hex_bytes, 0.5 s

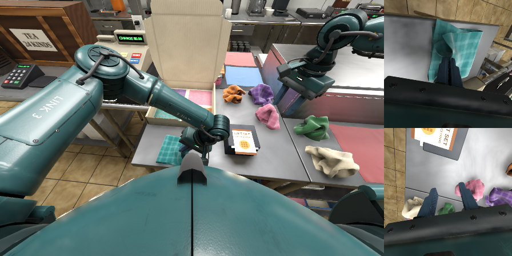R 306 293 321, 0 100 0, -42 0 91, 44. L -37 464 252, -55 83 11, -81 -56 17, 3. Base. Head 0 52. Camera 496, 0 79 62, 100 0 0

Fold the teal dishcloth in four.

8008008008008008009937FC7E281C7D47FB7EEFF4800800800800800
